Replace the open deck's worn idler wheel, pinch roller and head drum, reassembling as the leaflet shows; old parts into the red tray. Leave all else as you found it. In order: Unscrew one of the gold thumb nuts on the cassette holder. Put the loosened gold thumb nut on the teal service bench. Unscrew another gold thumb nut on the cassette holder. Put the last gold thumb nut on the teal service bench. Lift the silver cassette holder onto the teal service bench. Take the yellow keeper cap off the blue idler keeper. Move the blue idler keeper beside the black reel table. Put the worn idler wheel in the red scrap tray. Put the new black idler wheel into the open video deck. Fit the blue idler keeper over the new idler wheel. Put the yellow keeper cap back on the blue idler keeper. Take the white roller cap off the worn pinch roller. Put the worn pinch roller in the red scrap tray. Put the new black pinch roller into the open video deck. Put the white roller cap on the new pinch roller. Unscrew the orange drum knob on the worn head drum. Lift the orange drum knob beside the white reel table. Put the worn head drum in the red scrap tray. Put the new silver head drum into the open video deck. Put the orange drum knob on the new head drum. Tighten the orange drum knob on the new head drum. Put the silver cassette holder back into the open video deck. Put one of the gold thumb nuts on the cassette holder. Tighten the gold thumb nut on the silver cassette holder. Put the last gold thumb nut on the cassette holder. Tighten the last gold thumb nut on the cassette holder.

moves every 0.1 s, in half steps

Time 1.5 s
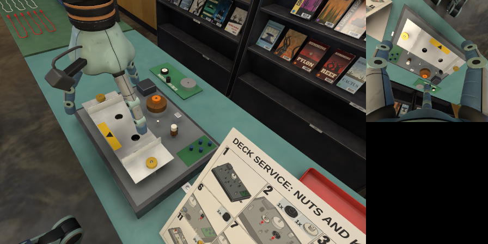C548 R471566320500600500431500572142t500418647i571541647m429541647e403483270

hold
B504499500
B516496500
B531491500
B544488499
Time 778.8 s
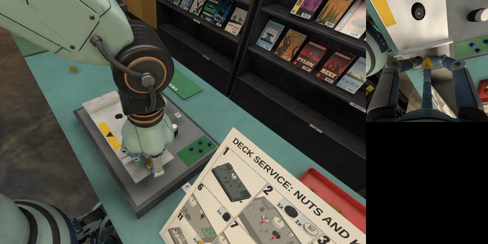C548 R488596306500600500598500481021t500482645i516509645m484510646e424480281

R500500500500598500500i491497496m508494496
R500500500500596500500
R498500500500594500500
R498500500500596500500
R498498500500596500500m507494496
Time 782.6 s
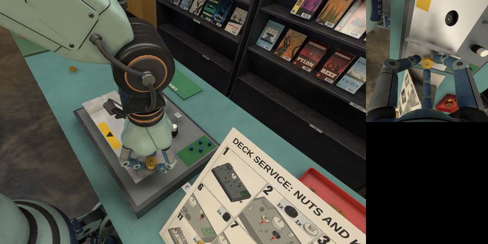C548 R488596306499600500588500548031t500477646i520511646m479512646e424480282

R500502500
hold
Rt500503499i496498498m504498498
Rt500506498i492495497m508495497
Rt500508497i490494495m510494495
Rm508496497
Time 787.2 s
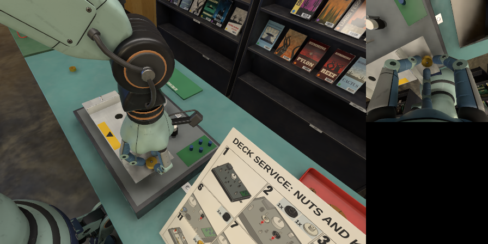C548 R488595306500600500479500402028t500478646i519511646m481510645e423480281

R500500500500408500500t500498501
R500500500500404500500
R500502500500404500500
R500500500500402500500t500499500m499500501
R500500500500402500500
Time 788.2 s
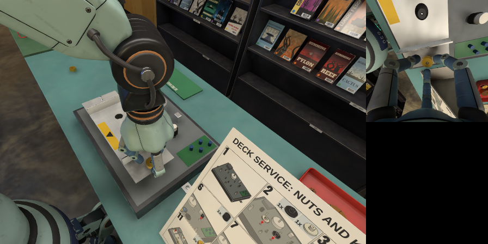C548 R488595306500600500600500504032t500476646i520512647m479512647e423480281

R500500500500414500500
R500500500500430500500
R500504500500452500500
R500510500500478500500
R500510500
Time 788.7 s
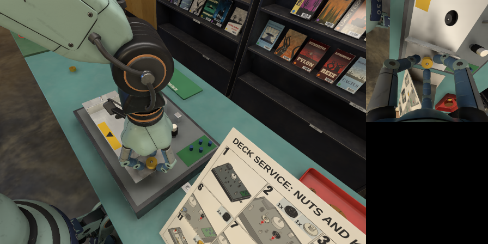C548 R488596306500600500588500548031t500476646i520512646m479512647e423480281

R500506500500500500500
hold
hold
Rt500502499i498498499m503498498
Rt500507498i492495497m509495496
Rt500512496i486491493m516491493
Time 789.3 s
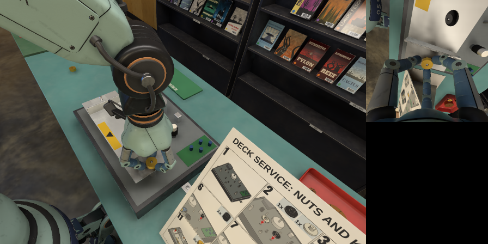C548 R488596306500600500588500548023t500480645i516510645m483509645e424480281

Rt500513494i483490491m517490491
Rt500508496i488493493m513493493
Ri488494494m512494494
Rm513493493
Rt500508496i487493493
Rt500509496m514493493
Ri486493493
Ri486493492m515493492
Rm515492492
Rt500510496i485493492
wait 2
R500498500500516500500
R500498500500536500500
R500500500500556500500
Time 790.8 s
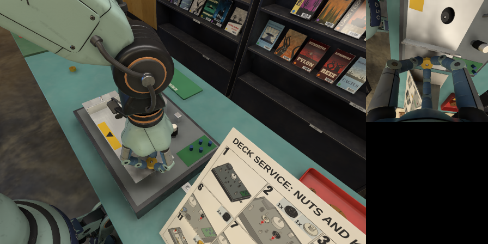C548 R488596306500600500593500536019t500482645i515508645m485509645e424480281

R500500500500570500500
R500498500500576500500
R500500500500578500500
R500500500500576500500
R500498500500566500500
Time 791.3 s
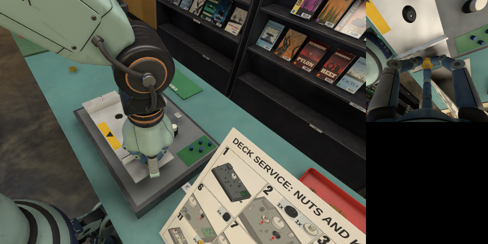C548 R488596306500600500595500468019t500482645i516508645m485509645e424480282

R500498500500554500500t500504498i489498496m509493495
R500500500500544500500
R498500500500534500500
R498500500500526500500i489498495
R500500500500524500500
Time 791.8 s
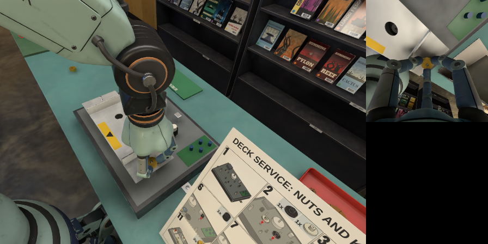C548 R488596306500600500575500434020t500482645i516509645m485509645e424480282

R500500500500524500500t500507497i487497494m511493494
R500500500500522500500i486496493m512492493
R498500500500524500500
R498500500500524500500
R498500500500524500500i486497494
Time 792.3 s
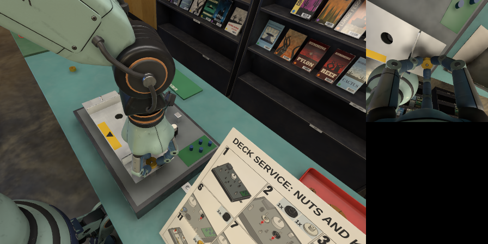C548 R488597306500600500558500419020t500482645i516508645m485509645e424480282

R500498500500524500500t500509496i484496492m514491492
R500498500500524500500i483496492m514490492
R500500500500524500500
R500500500500522498500
R500498500500522498500
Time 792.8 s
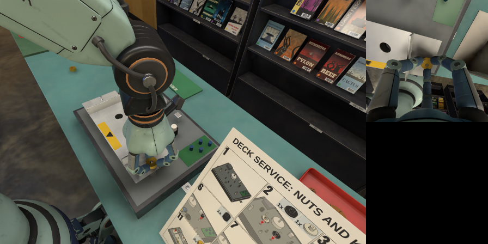C548 R488597306500600500539500408019t500482645i515508645m485509645e424480282

R498498500500524500500
R500500500500526500500m514489491
R500500500500524500500
R498500500500518500500i483497492
R498500500500510500500
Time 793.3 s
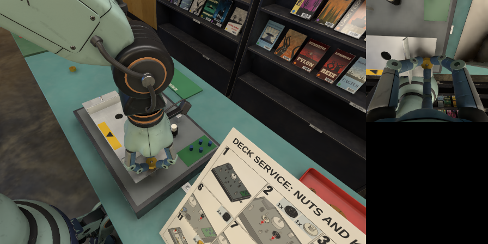C548 R488597306500600500519500402019t500482645i516508645m485509645e424480281

R498500500500508500500
R498500500500508500500
R498500500500508500500
R498500500500508500500
R498500500500510500500i482498491
